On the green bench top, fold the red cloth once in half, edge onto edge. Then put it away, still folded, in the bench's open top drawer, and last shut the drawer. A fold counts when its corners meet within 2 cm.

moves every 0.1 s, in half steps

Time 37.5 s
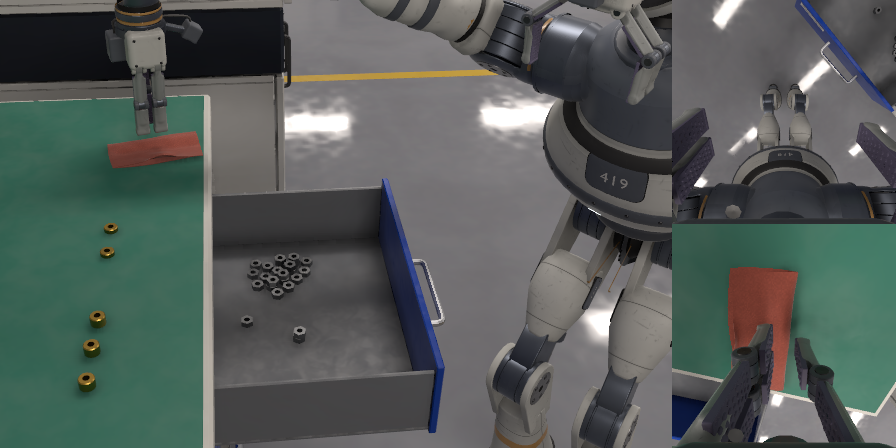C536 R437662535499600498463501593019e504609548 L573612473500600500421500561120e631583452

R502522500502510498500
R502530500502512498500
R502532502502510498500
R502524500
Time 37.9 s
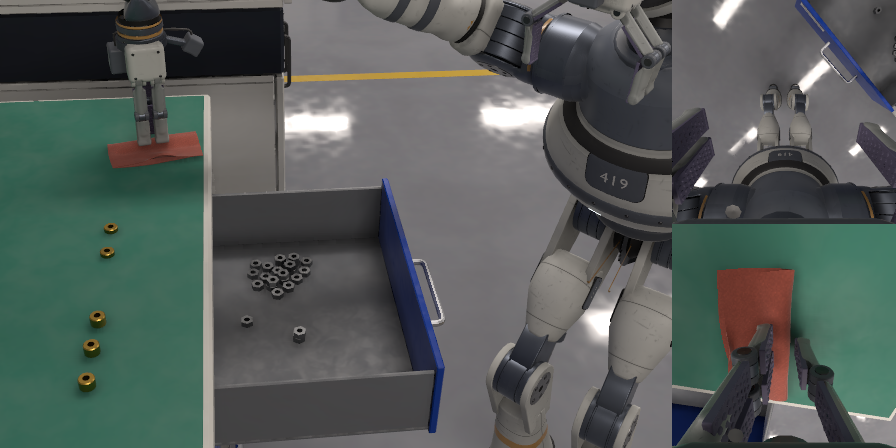C536 R437668535500600500469500595019e503610548 L573612473500600500421500561120e631583452

R500514500
R500506500
hold
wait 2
R500506500502500500481
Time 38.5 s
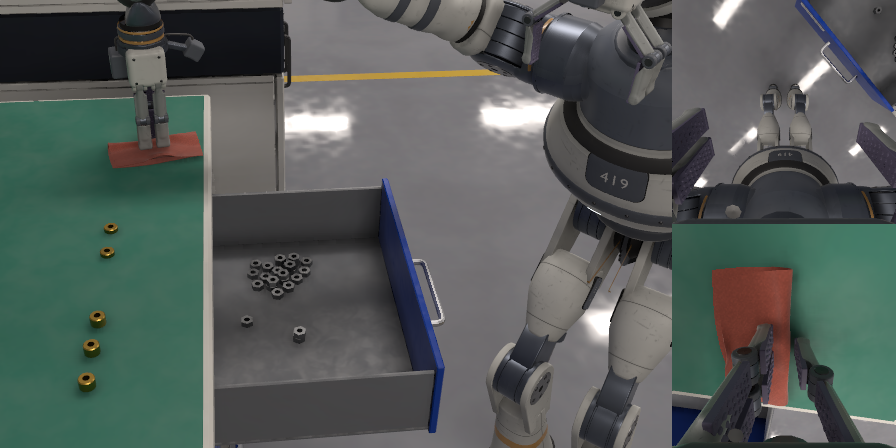C536 R437669535500600500470500595019e503610548 L574612473500600500421500561120e631583452

R500504500
hold
hold
hold
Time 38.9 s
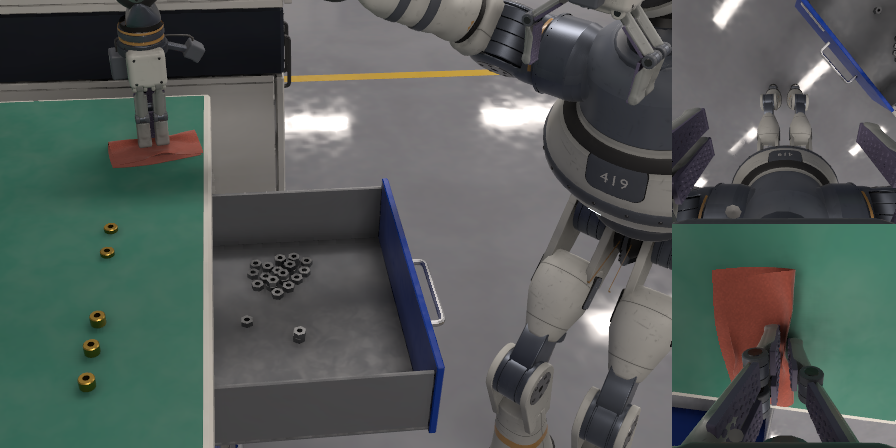C536 R437669535499600500470500595003e504610547 L574612473500600500421500561120e631583452

hold
hold
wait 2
R500488500500500500500
R501468494500500502500
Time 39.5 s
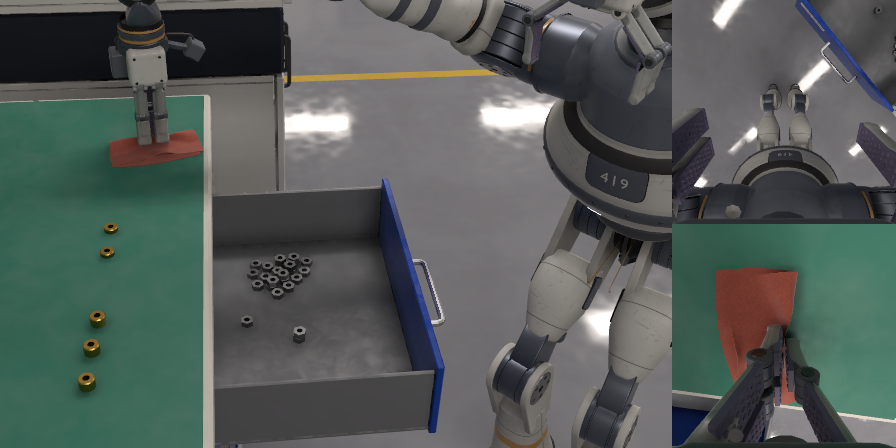C536 R437668535499600500470500595002e504609547 L574612473500600500421500561120e631583452

R505446488497500506500
R512432479497502506500
R532436459498504504500
R552452439500508502500
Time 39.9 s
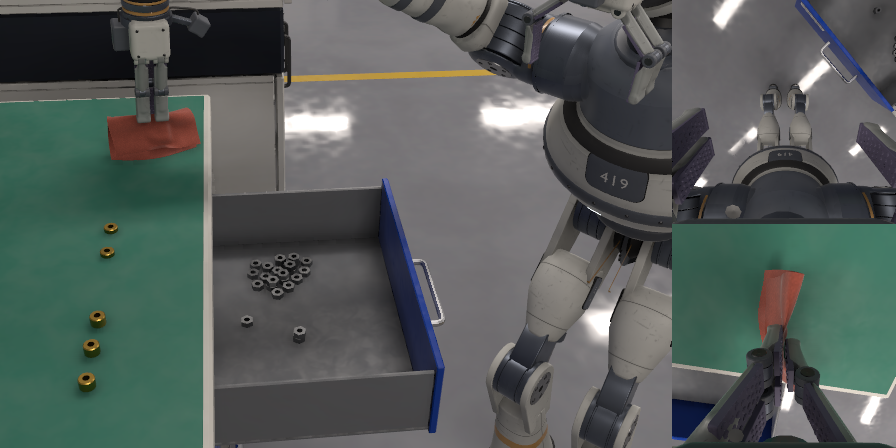C536 R440656530495600498471500596002e508602546 L574612473500600500421500561120e631583452

R570470427500510498500
R576482421501512494500
R578490419501512494500
R579492417501512494500
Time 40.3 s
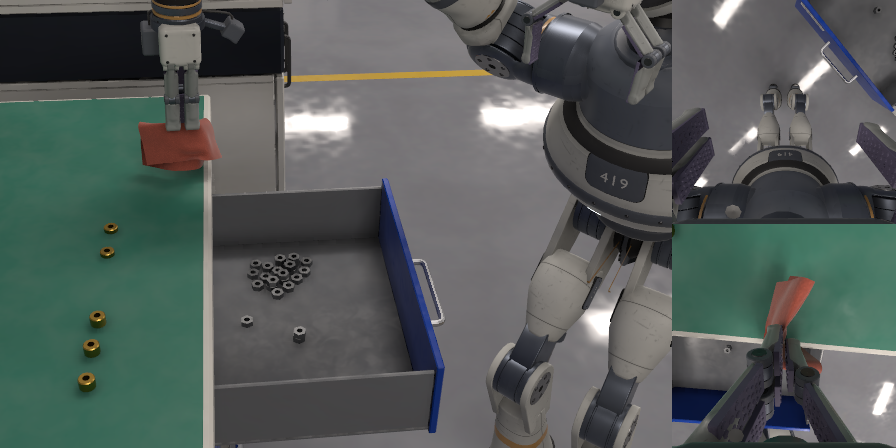C536 R454652515496600500479500598002e519590539 L573612473500600500421500561120e631583452

R579492417501510494500
R577496415501510494500
R575504413501510494500
R573510413501508494500
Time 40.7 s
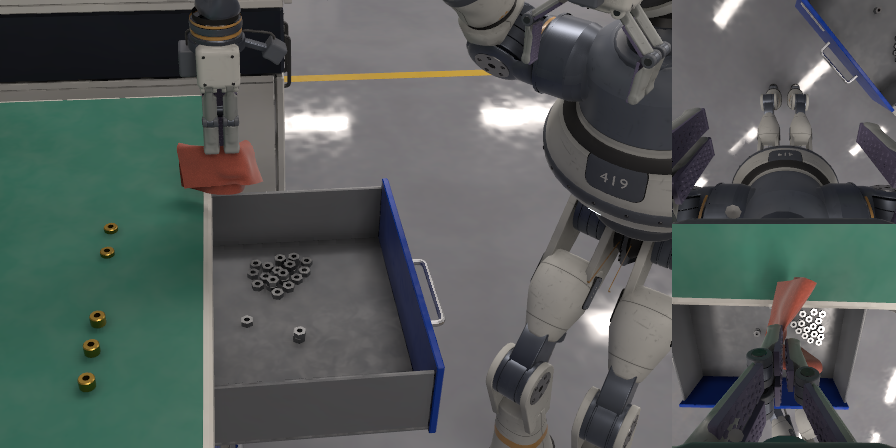C536 R469651498499600501486499599002e529586530 L573612473500600500421500561120e631583452

R569518410498504496500
R565522412
R561528410
R559532409
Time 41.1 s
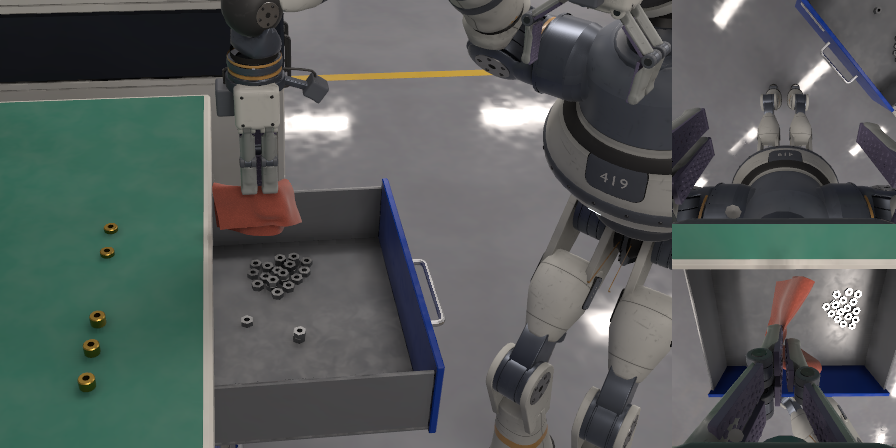C536 R483655480500600501488499599002e535587520 L574612473500600500421500561120e631583452

R559536409
R559540411
R555550417
R550564427
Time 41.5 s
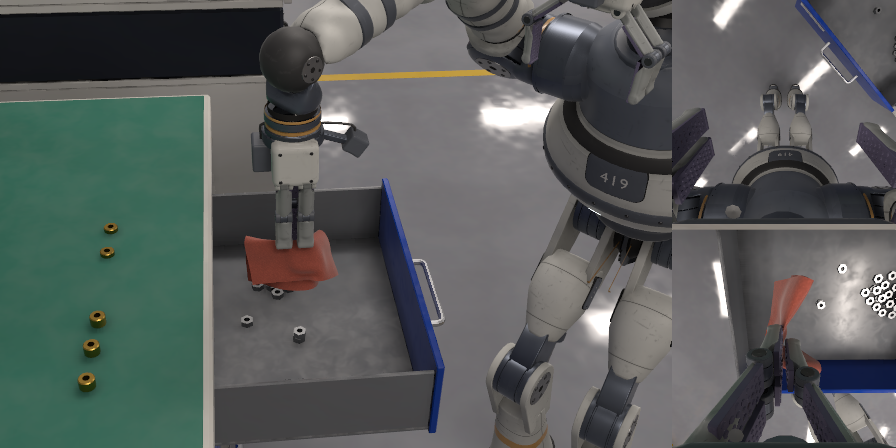C536 R494663462500600501488499599002e540594510 L574612473500600500421500561120e631583452

R540582444
R530596461496500500500
R520608478494500499500
R511610491
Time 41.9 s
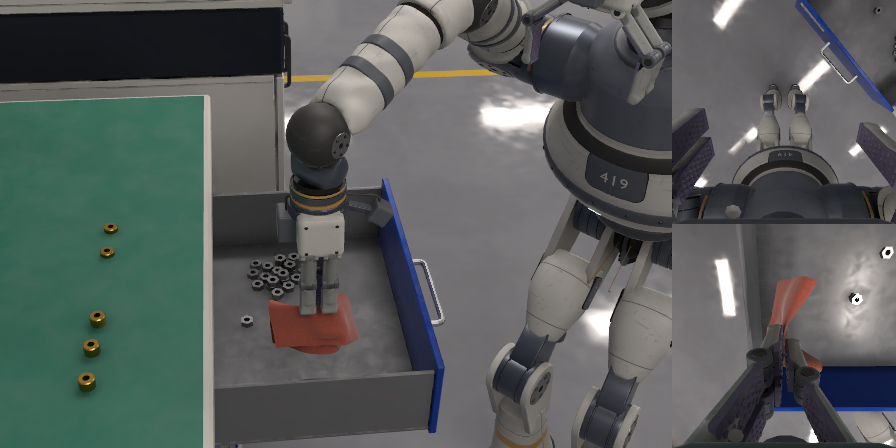C536 R501681453501600500488501599002e541602503 L574612473500600500421500561120e631583452

R506604499496500500500
R504592500496500500500
R502578504
R501568510494500501500
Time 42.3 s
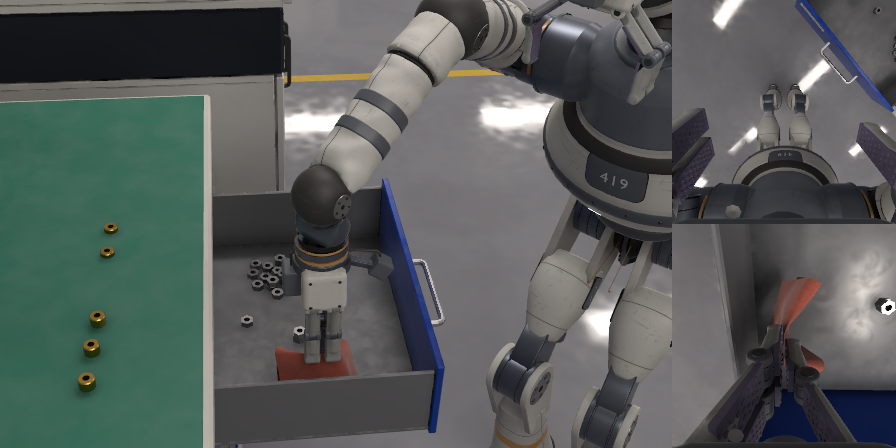C536 R502700453502600498488502599002e539609500 L574612473500600500421500561120e631583452

R498558520490500499500
R497550530484500498500
R496542540482500498500
R495538546480500498500
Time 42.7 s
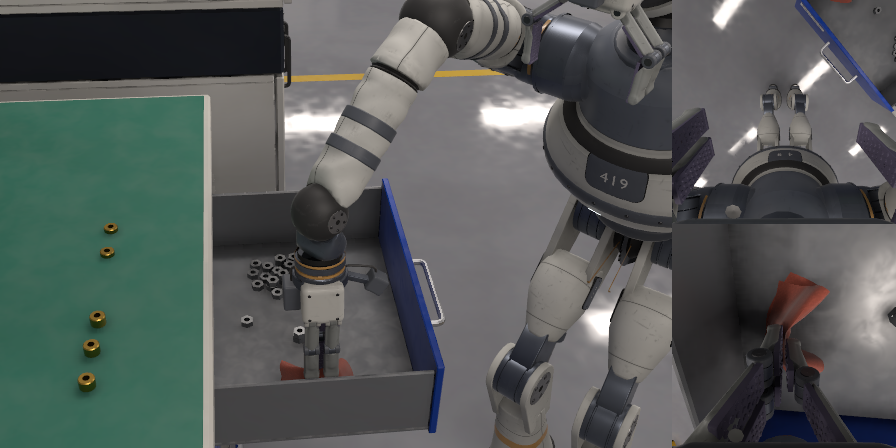C536 R502711459502599488488512599002e534609503 L573612473500600500421500561120e631583452

R493532548482500498500
R493530550484500496500
R495524546488500497500
R498520538490500497500
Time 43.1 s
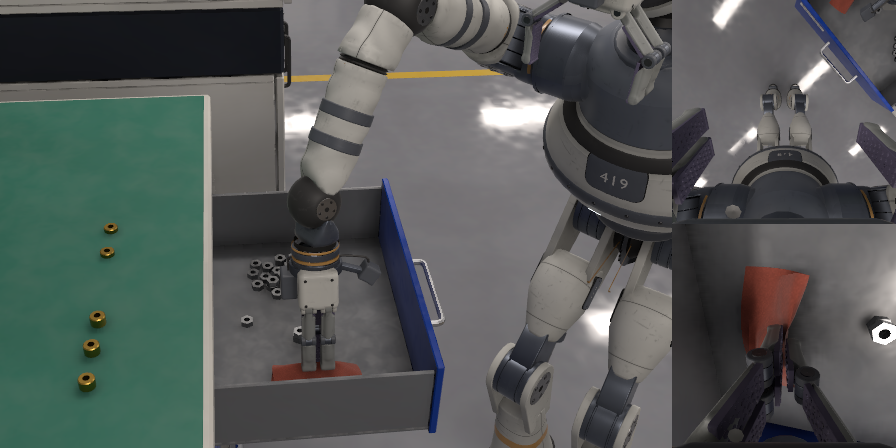C536 R501717468504597477488523597002e523607513 L573612473500600500421500561120e631583452

R497514530492500499500
R498510522
R499506514498500500500
hold
